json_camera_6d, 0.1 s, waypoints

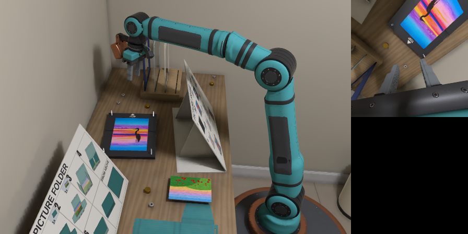R -177 -178 1491, -14 80 58, -51 44 -74, 44. Base. Camera 1001, 4 -79 -61
{"arm": {"position": [-0.177, -0.178, 1.491], "rotation": [0.850, 0.399, -0.345, -0.508, 0.443, -0.739], "gripper": 0.044}, "base": [0.000, 0.000, 0.000]}

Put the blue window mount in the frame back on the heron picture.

{"arm": {"position": [-0.169, -0.236, 1.495], "rotation": [0.657, 0.594, -0.464, -0.739, 0.383, -0.555], "gripper": 0.037}, "base": [0.000, 0.000, 0.000]}
